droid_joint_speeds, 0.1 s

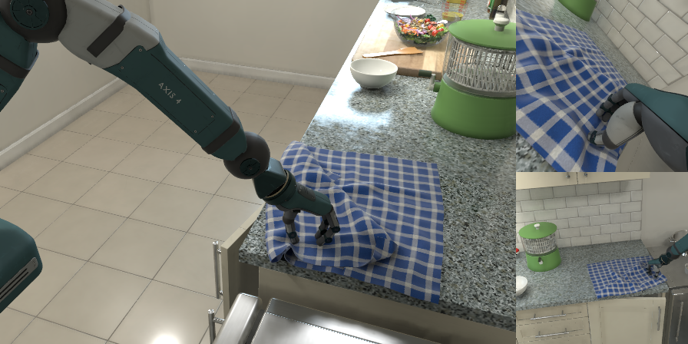R joints 60 33 107 2 5, 372 -504 927, 6 1 -100, 43 -90 2, 30, tips 15 24 125, 21 70 126, 4 70 125. Torso joints 631. Camera -310 -640 1523, 79 27 -55, 33 -94 1

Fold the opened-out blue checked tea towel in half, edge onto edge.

[-0.07, -0.13, 0.29, -0.23, 0.32, 0.66, 0.000, 0.000, 0.000, 0.000, 0.000, 0.000, 0.000, 0.000, 0.000, 0.000]
